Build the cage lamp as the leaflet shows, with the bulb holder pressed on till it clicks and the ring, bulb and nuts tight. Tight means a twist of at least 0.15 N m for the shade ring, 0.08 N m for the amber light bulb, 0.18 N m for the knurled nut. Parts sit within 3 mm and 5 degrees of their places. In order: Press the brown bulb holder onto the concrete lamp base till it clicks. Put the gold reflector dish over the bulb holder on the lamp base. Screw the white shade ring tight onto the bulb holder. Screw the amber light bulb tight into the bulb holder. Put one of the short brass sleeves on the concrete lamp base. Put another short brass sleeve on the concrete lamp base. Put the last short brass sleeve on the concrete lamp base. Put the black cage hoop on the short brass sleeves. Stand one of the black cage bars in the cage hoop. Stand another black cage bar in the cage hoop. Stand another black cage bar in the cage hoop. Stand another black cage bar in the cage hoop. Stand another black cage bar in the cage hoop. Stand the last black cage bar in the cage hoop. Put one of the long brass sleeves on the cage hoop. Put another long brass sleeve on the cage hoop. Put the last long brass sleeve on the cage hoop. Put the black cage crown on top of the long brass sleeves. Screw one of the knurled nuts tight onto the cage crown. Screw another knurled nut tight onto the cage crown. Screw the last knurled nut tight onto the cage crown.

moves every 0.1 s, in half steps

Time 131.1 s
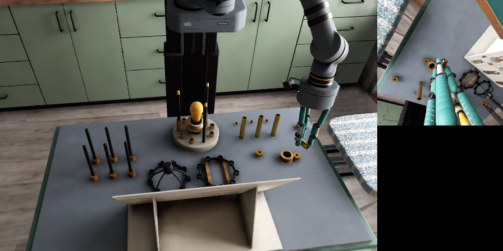C544 R586683427498598482501482402025e561572472

R466494547476452530500
R470496546479456532500
R467500543481456533500
R465500543482454537500
R465498545480454539500
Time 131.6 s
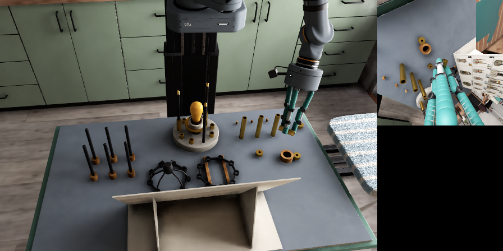C544 R576683439483589459549471418025e570564486

R466496549481454543500
R463496552482454547500
R460496550483456551500
R462496550485458553500
R461496552486460557500
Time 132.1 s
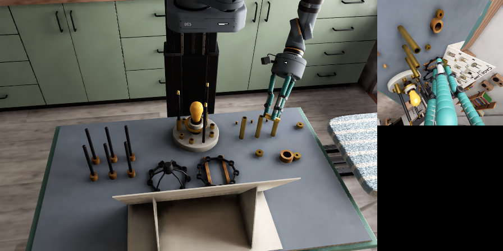C544 R567682451470572438584489447025e585569499

R461496552489464558500
R461494552489466560500
R461494552492470561500
R461494552492474563500
R461494554494478565500
